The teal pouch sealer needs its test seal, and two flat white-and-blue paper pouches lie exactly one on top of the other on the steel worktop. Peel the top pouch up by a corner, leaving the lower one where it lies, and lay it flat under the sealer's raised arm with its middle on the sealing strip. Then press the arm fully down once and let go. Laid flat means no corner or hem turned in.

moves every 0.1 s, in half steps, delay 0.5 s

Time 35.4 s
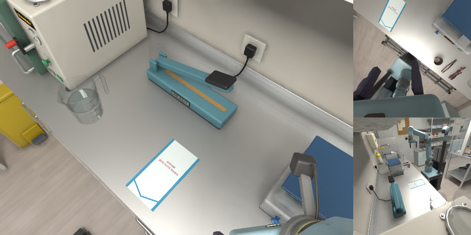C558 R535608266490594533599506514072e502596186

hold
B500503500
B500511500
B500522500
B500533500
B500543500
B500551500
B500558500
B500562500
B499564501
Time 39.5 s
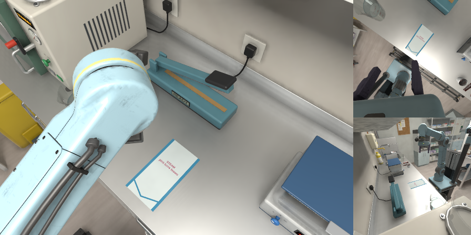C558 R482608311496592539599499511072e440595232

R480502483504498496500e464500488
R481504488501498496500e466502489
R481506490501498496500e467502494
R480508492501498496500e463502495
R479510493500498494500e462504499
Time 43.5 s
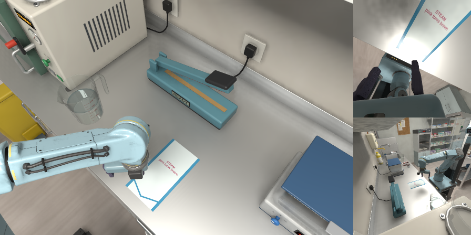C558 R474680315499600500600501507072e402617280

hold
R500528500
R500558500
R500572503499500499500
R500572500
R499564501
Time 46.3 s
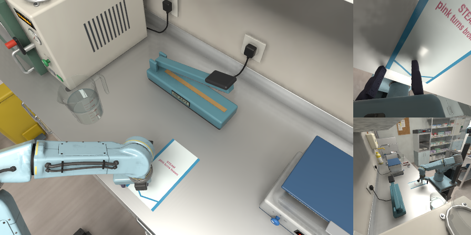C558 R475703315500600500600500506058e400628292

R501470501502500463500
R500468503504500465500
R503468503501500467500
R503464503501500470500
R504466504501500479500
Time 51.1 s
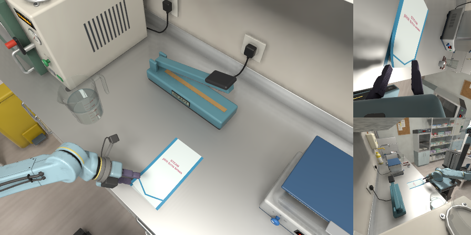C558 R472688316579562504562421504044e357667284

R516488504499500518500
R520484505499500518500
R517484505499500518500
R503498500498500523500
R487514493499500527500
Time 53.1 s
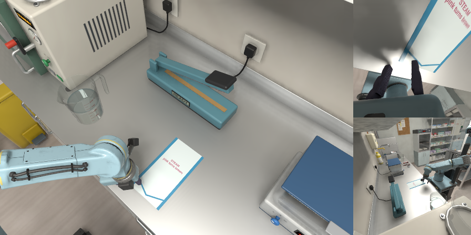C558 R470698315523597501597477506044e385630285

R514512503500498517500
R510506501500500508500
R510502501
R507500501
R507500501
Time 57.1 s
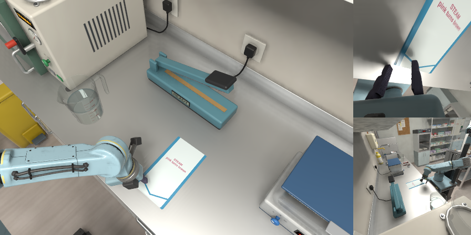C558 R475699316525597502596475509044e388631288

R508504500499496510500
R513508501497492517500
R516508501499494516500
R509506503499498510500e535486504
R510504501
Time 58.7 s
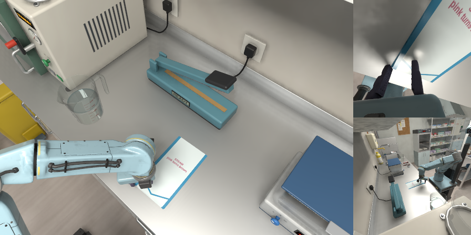C558 R478702317505600500599495512044e403624290

hold
hold
hold
hold
hold
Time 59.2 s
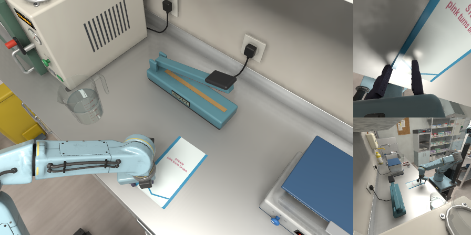C558 R479702317506600501599494512044e403624290

R501492501501500484500
R501484501504500467500
R499482501505500463500
R501482501505500463500
R501480501505500463500
R500478500504500462500
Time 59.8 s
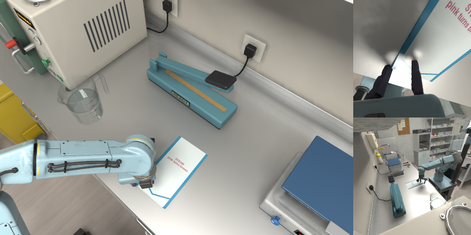C558 R480701317511599501599489512044e401625290

R500478500505502463500
R499478501505502463500
R497478500504500465500
R496480501504500465500
R496482501504500467500
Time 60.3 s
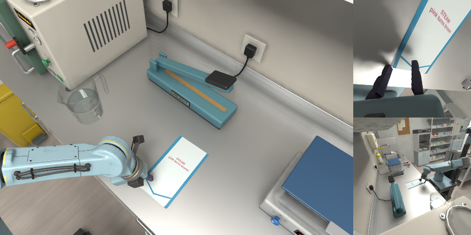C558 R480696317544589505589455511044e381636288

R497484500502500472500
R500490500503500483500
hold
hold
hold
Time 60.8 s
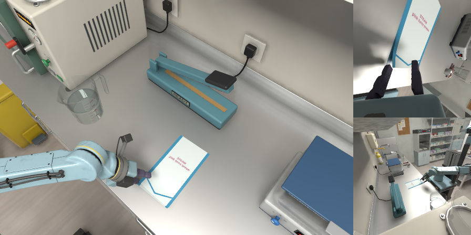C558 R479690317571570508569428508044e366653286

R500498500500500500460
R500496500500500500460
R500496500500500500460
R500496500500500500465
R500496500
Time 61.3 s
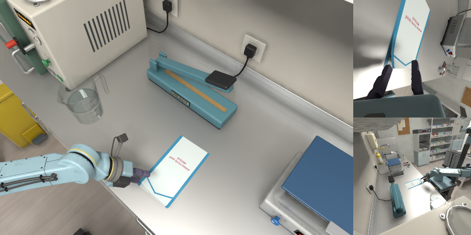C558 R479688317576564509564423508044e363657286

R500496500
hold
hold
hold
hold
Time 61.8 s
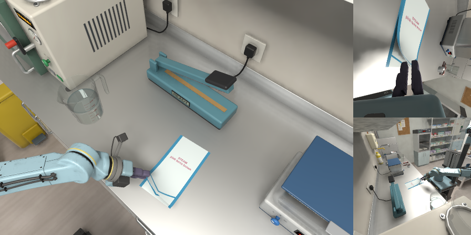C558 R479687317576564509564423508002e363657286

hold
R493508499497500503500
R487516496497502506500
R480522495500502508500
R476526496500502511500
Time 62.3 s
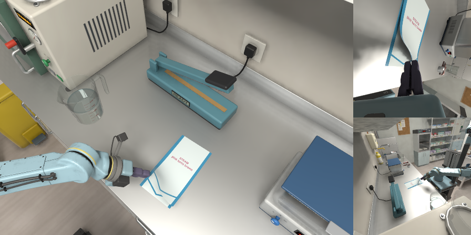C558 R479687317576564509564423508001e363657286

R474526498499502513500
R476526499497502511500
R476522496499504510500
R476516496500504508500
R474510498500504506500
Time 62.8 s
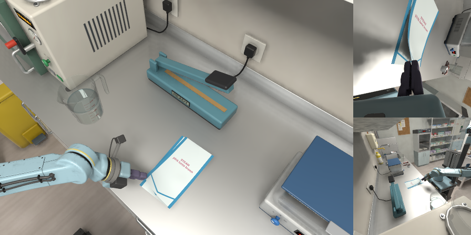C558 R475691316572569508568427507001e361657284

R473506496
R472502498500502500500
R474502498
R483502500499502501500
hold
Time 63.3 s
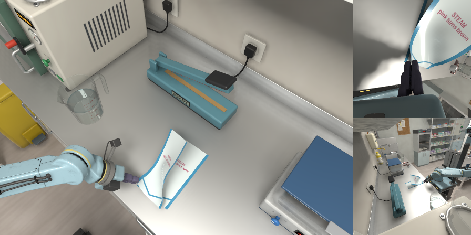C558 R468697316567574505574433506001e359659282

hold
hold
hold
hold
hold
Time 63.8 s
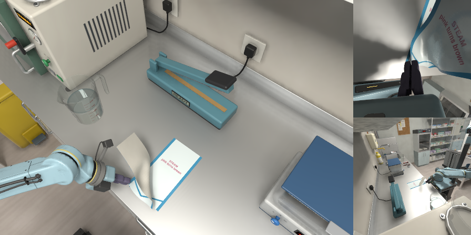C558 R463697315567574504574433505001e355662279

hold
hold
hold
hold
R500500500500500500500
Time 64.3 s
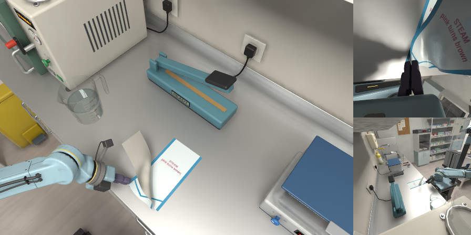C558 R463697315567574504574433505001e355662279

R501494499501500496500e497498494
R503486500501500490500e493502490
R504478501501500484500e493506490
R506472503501500482500e493512493
R509470503501500482500e493518499
R510470501501500482500
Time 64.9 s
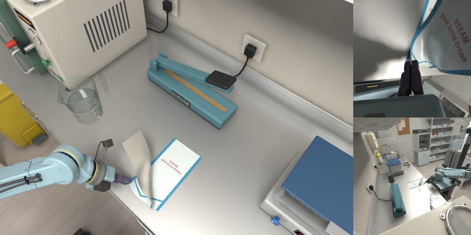C558 R463696315568573504573432505001e355662278

R513468501500500483500
R513468501501500484500e497506500
R513474504501500490500e503486497
R509480503501500493500e507484498
hold
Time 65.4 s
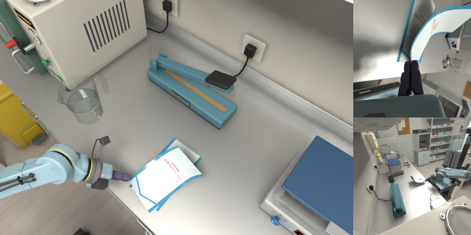C558 R465689316579561505561421504001e352666277

R500496500
hold
hold
hold
R504480501
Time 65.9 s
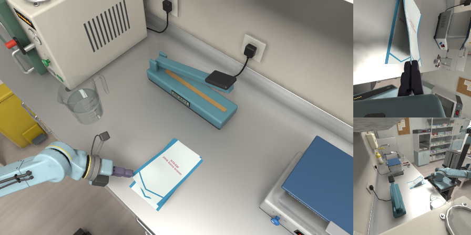C558 R468683316584554505554416503001e353665277

R509456503
R511438505
R512428511
R510424524
R509426539
R505438558500500497500
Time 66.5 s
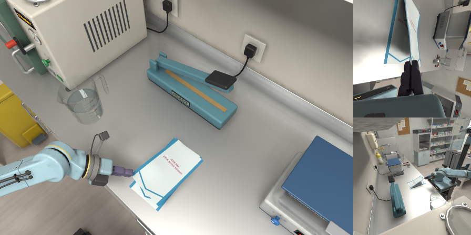C558 R468680316584554505554416504001e354662277

R500448572
R499456579
R500458578
R499458576
R497460572501498499500
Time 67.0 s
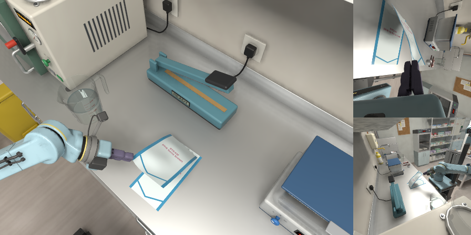C558 R471660323584554505554416503001e361654282

R498468562
R499474550
R499486527
R500494508
hold
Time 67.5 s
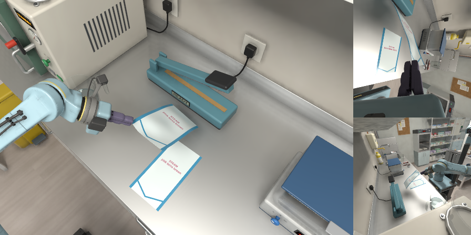C558 R470648344584554505554416504001e372652292

hold
hold
hold
hold
hold
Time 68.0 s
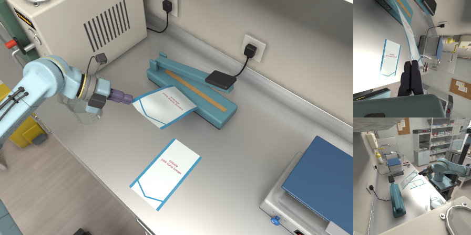C558 R470644353584553506553415504001e377651296

hold
R513500515
R529498531500502500500
R539496540
R536498540
R529516533501500499500
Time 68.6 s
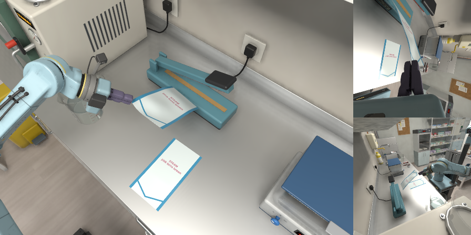C558 R470644353584553505553415504001e377651296

R520536522
R509548511
R500554503e482524502
R497554500
R499548499500498500500
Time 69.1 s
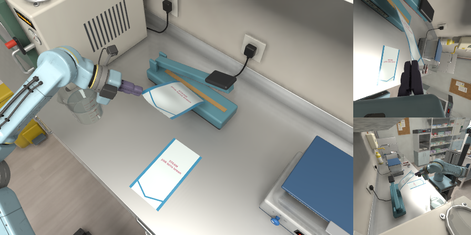C558 R478644361584553504553416503001e387652304

R500532500
R499510499
hold
hold
hold
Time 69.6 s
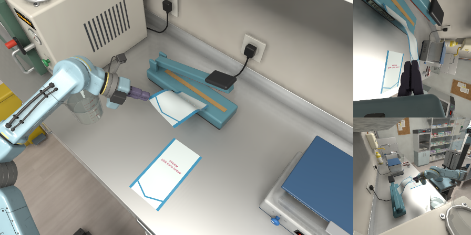C558 R479657363585553505553415503001e383659305

hold
R500498500
hold
hold
hold
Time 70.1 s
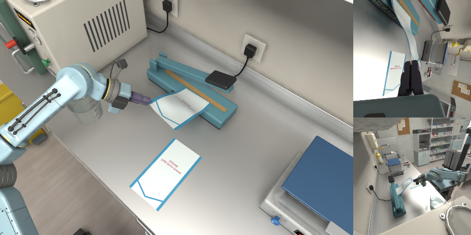C558 R479660363585553505553415503001e383660305

R501512501499500501500
R501524504
R503528506500500503500
R507528507
R510526510500500503500
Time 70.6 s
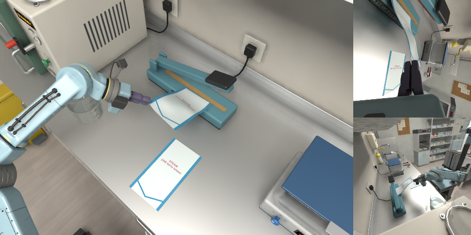C558 R479659363585553505553415503001e383659305

R509524511500500503500
R506514506500500503500
hold
hold
hold
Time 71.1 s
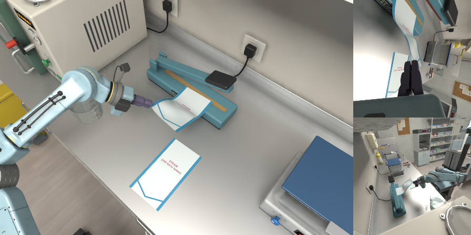C558 R481666365583555505555416504001e384662307

hold
R512508514500500503500
R525520526500500506500
R535526536499500507500
R535526539499498507500
R536528540500498508500
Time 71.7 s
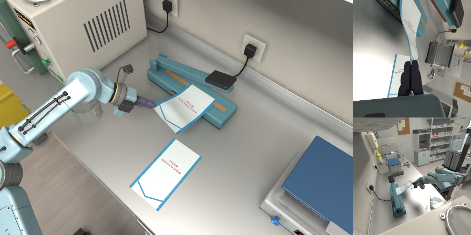C558 R481668366583556505556417504001e384663308

R535526539500500508500
R529520533500500508500
R522516524
R512508511500498503500
hold
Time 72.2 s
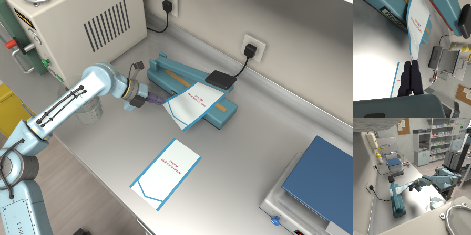C558 R490675375579561505561421504001e396664314

R500498500
hold
hold
hold
hold
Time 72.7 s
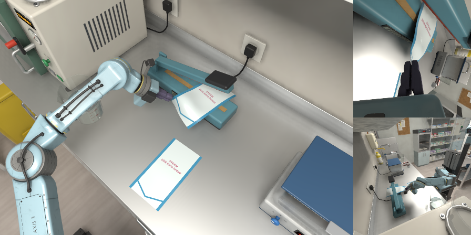C558 R495678380576565505565424505001e404665318

R504502499501494499500
R507504496501488499500
R508502494501484499500
R510502496500482497500
R510502496500484497500
R507504496500488497500
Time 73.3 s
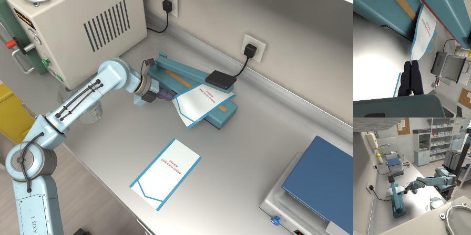C558 R495678380576565506564424506001e404664317

hold
R500500500500498500500
hold
hold
hold
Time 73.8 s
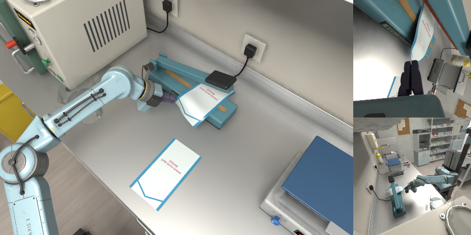C558 R498679379576563517561422514001e400661315

hold
R496502504500498500500
R492502509
R489502512500498500500
R490502510500498500500
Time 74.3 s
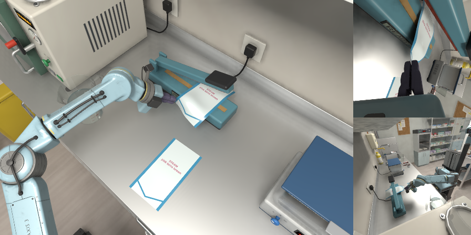C558 R497679379576563518561422515001e400661315

R494502506500498500500
hold
hold
R500500500500500500514
hold
hold
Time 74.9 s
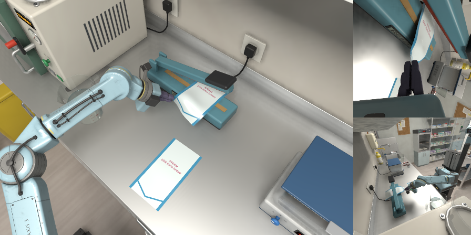C558 R495680381575563519561422516001e400661315

hold
R499498499
R491492494
R483484486501500501500e486480486
R476468479509504508500e485462478
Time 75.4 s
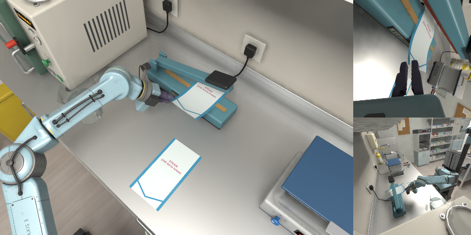C558 R495680381575563520561422516016e400661315

R477452475516510518500
R488444475520514522500
R500444480524514524500
R515448487526514525500
R527446490525516526500
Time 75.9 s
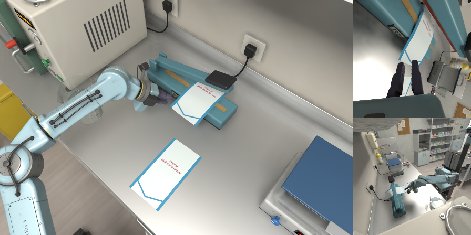C558 R493677379575563520562423515016e397657312

R534448491523516525500
R534450494524514524500
R541454498526514525500
R548458502525514526500
R557466510523514525500
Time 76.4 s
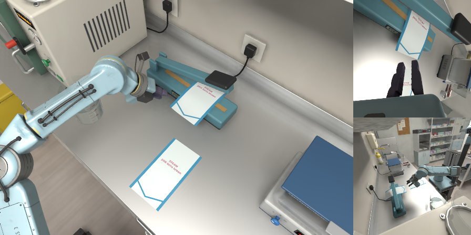C558 R492663374563573526577437491016e404643307

R567470517524514524500
R580478524526514525500
R590482528526514525500
R591484532524514524500
R585490530523514522500
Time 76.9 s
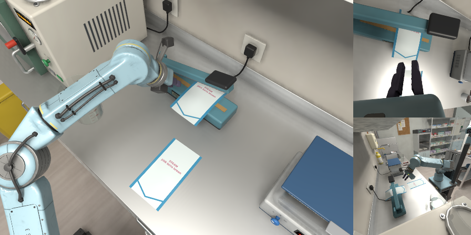C558 R504650373549580535586462467016e422635306

R561514517516510515500
R538536506510504507500
R514528503506500503500
R506510500
R500502500
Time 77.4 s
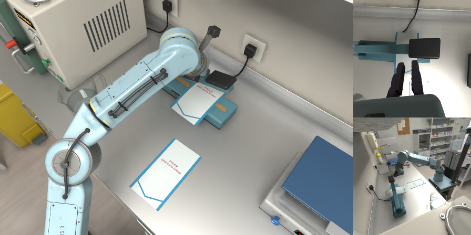C558 R526645381536580548586492449016e455638307

hold
R500504500
R507522496
R511542491
R511554491
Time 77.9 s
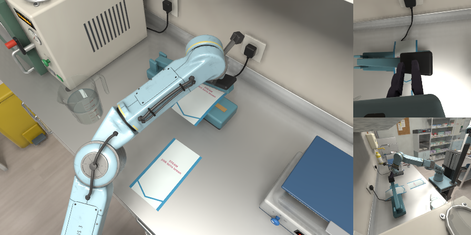C558 R533649382533579552584500446016e458640308

R513560490e478506509
R511564491
R508560491
R506558494
R504552496
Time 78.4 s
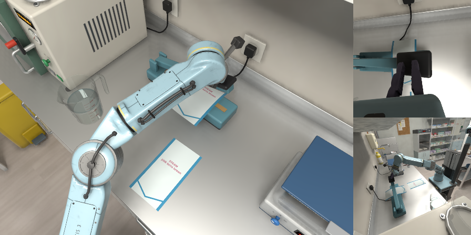C558 R535655381533579552584500446016e454641310

R501538499
R500522500
R499512501
hold
hold
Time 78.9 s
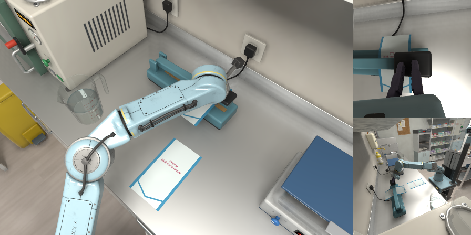C558 R537671378533579552584500446016e450644312

hold
hold
hold
hold
hold
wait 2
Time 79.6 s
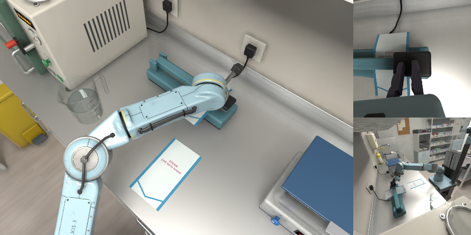C558 R537673378534578553584500446016e449645313

hold
hold
hold
hold
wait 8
R499494501
